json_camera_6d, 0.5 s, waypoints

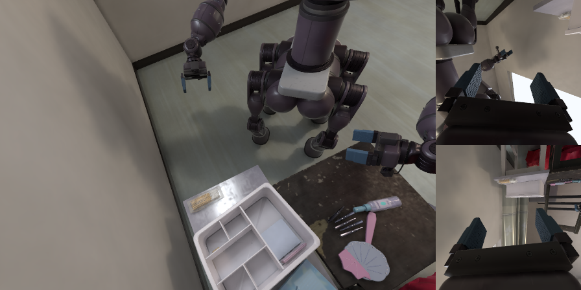R -87 -241 838, 11 99 -10, 99 -11 7, 94. L 419 -1 612, -77 -18 61, -59 57 -58, 94. Camera 1217, -15 -50 -85
{"right": {"position": [-0.087, -0.241, 0.838], "rotation": [-0.059, 0.105, 0.993, 0.992, -0.106, 0.070], "gripper": 0.094}, "left": {"position": [0.419, -0.001, 0.612], "rotation": [0.241, 0.804, 0.544, -0.588, 0.567, -0.577], "gripper": 0.094}}

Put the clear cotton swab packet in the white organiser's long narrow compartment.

{"right": {"position": [-0.080, -0.202, 0.891], "rotation": [-0.067, 0.128, 0.990, 0.992, -0.095, 0.080], "gripper": 0.094}, "left": {"position": [0.426, 0.035, 0.663], "rotation": [0.225, 0.818, 0.530, -0.587, 0.548, -0.596], "gripper": 0.094}}
